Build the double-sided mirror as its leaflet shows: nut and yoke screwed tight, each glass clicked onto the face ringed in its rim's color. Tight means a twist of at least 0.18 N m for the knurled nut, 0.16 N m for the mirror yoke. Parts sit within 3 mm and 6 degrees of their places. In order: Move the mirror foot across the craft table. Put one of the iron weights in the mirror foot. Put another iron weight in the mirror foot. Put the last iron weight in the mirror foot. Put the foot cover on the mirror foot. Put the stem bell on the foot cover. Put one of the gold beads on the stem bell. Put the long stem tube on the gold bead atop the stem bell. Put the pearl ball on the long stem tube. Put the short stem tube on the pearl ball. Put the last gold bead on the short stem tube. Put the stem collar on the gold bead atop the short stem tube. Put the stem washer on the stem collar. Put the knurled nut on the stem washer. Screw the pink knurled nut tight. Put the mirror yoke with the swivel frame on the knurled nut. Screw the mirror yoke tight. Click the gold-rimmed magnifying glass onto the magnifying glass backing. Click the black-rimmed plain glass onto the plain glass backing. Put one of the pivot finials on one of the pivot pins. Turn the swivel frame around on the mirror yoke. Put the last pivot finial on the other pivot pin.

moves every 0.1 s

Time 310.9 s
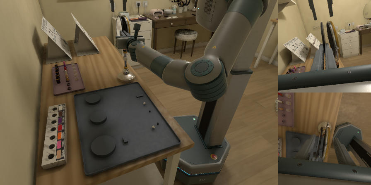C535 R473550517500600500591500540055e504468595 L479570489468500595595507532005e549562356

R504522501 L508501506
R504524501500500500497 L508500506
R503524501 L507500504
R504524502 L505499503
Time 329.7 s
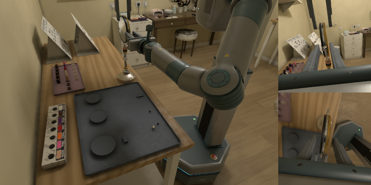C535 R480558506500600501592500540050e499469586 L489571485460499591591500540030e560567352

L513499472
L517499463
L518499462
L516499467
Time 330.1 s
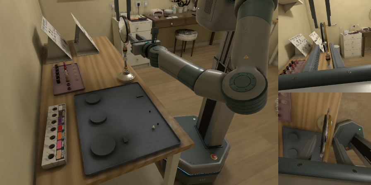C535 R480558506500600500592500540050e499470586 L494571473459499591591500541030e571565346

L511499477
L506499489
hold
hold
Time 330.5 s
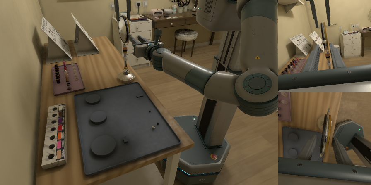C535 R480558506500600500592500540050e499470586 L496571469460499591591500540030e578564343

hold
hold
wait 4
L502500501
hold
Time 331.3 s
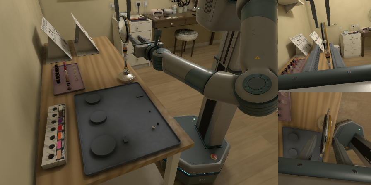C535 R480558506500600500592500540050e499470586 L496571469460499591591500540030e578564343

L502499501
hold
hold
R501499501500478500540 L504507491e508501498
R502498501500456501540 L506517480499499499500
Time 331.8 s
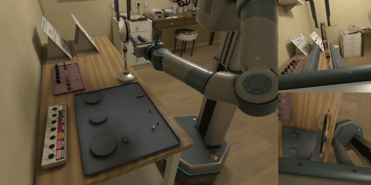C535 R480558506500600500590500544065e499470586 L496571468460499591591500540030e579564343

R502498501500440501540 L508528465494494497500
R502498501500437501537 L508534458488490494503
R502499501500445500500 L508534459485488492500
R501499501500454500500 L507530465485488491500
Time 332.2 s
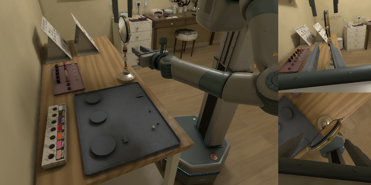C535 R480558506500600500540500592128e497475588 L499582456452511587587500548033e588557337

R500500501500462500500e497507500 L506526470485488491496
R500500502500466500500 L506523472486488491495
R501499502500469500500 L505521474487488491500
R501499501500470500500 L506520475488489491500e489461491
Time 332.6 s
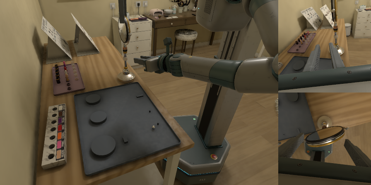C535 R480558506500600500498500600128e497478588 L500590446442530576580500561028e588541331

R501499501500471500500 L506518477488489490500e490469494
R501499501500472500500 L506519477488489490500e493477496
R501499501500467500500 L506523474486487487500e492480497
R501499502500455500500 L508531465483483482503
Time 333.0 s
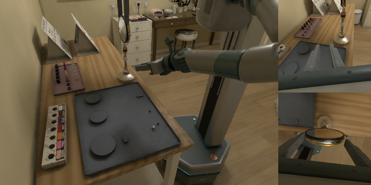C535 R480558506500600500463500593128e496480589 L502597437437546563570500571028e586532329

R501500502500444500500 L509537456480479476500
R501500502500437500500e497513502 L512541450479477472495
R501500501499434500500 L515541449480476469500
R501499501500434500500 L519539450482475468500
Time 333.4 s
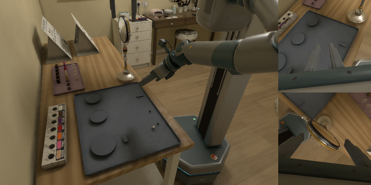C535 R480558506500600500412500547128e495484589 L505610421443575533550499587027e580527329

R502499501500434500460e497511501 L522537451484475467500
R501499501500434500460 L524537450487475466500
R501500501500444500460 L524539450490476466500
R501500501500464500460 L522540451493477468500
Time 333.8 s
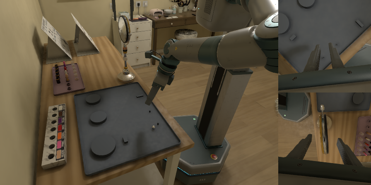C535 R480558506500600500404500473079e494488590 L513624403472596507522499597027e572525332

R501499501500493500460 L518541459495480473500
R502499501500522500460 L513540471497485480500
R502499501500544500461e501493498 L509537483498491488500
R502499501500555500500 L505532493499496494500
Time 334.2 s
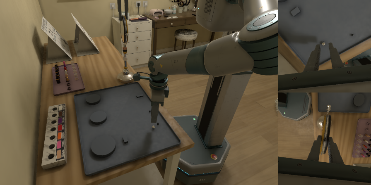C535 R480558506500600500401500483021e494488590 L518638392498600501503499600027e566528334

R501499502500559500500 L503525498
R501499502500559500500e502489498
R501499502500559500500
R501499501500559500500 L500500501
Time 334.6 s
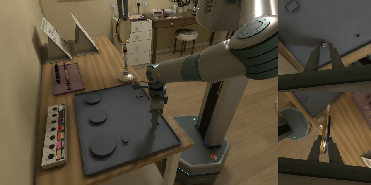C535 R480558506500600500413500550020e495484589 L518644391500600500502500600027e564531335

R501499501500559501500
R501499501500560501500e503488497
R501499501500560501500
R501499502500559500500
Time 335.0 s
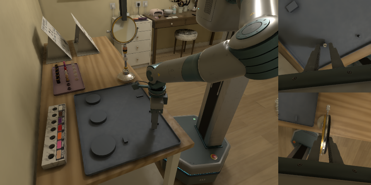C535 R480558506500600500466500594020e496480589 L518645391500600500502500600027e564531335

R501499502500559500500
R501499502500559500500e503488497
R501499501500559501500
R501499501500559501500
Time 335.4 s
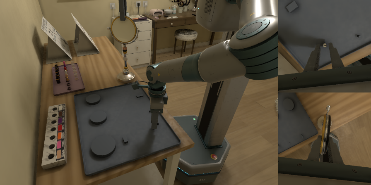C535 R480558506500600500534500594020e497476588 L518645391500600500502500600027e564531335

R501499501500559500500
R501499502500560500500e504486494
R501499502500551500500
R501499501500532500500
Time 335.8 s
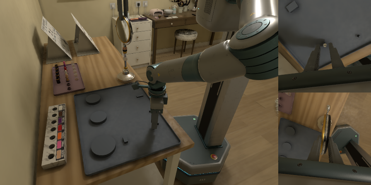C535 R480558506500600500586500551020e499471587 L518645391500600500502500600027e564531335

R501499501500515500500
hold
R501499501500501500530
hold
hold
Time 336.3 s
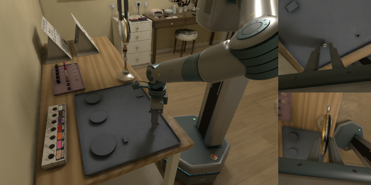C535 R480558506500600500591500541020e499470587 L518645391500600500502500600027e564531335

hold
hold
hold
hold
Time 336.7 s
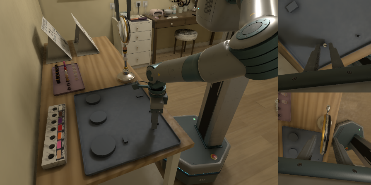C535 R480558506500600500592500540050e499470587 L518645391500600500502500600027e564531335

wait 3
L501504501
L500509501
L500514502e491505505
L500514502500499500500
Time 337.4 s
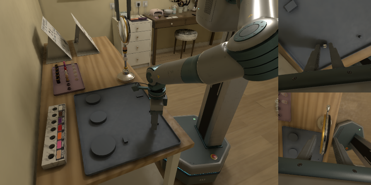C535 R480558506500600500592500540050e499470587 L518647391500600500502500600027e563532336

L501509501
hold
L501500501
hold
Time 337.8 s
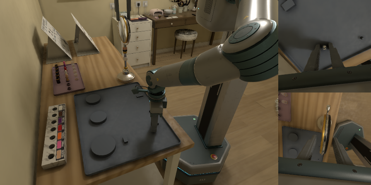C535 R480558506500600500591500540050e499470587 L518650391500600500501500600027e562533337

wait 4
L500499501
hold
hold
L500498501500500500473
hold
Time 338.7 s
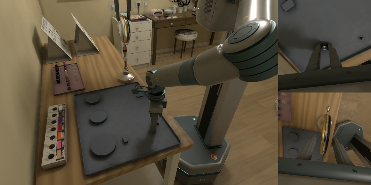C535 R480558506500600500591500540050e499470587 L518650391500600500501500600013e562533337

hold
hold
R501500502500500501484 L501492500
R501500502500499501500 L501478500
L499461502500503504500
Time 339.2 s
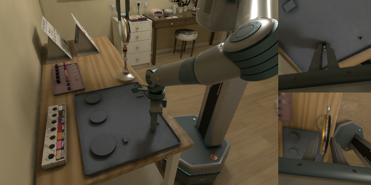C535 R480558506500600500591500541034e499470587 L518648391500600500501500600013e562532336

R501499501500499500500 L498447506500507509500
R501499501500500500466 L494440514501512516500
L489440525502516522500
R502499501500500500500 L485445538505520527500
